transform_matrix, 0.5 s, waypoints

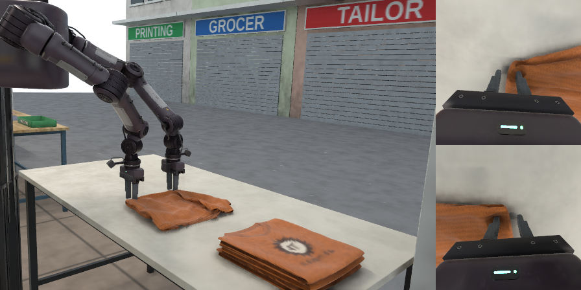R 366 86 30, 0 0 -100, -58 82 0, 38. L 530 211 31, 0 -1 -100, 58 -82 1, 32. Base. Camera 493 -1449 524, 13 98 -18, 99 -13 5
right matrix: -0.817 -0.577 -0.002 0.366 -0.577 0.817 -0.003 0.086 0.003 -0.001 -1.000 0.030; gripper: 0.038
left matrix: 0.816 0.578 0.003 0.530 0.578 -0.816 -0.005 0.211 0.000 0.006 -1.000 0.031; gripper: 0.032
base: 0.000 0.000 0.000

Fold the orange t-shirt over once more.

right matrix: -0.816 -0.577 -0.001 0.370 -0.577 0.816 -0.003 0.079 0.003 -0.001 -1.000 0.069; gripper: 0.039
left matrix: 0.816 0.578 0.003 0.534 0.578 -0.816 -0.006 0.207 -0.001 0.006 -1.000 0.070; gripper: 0.038
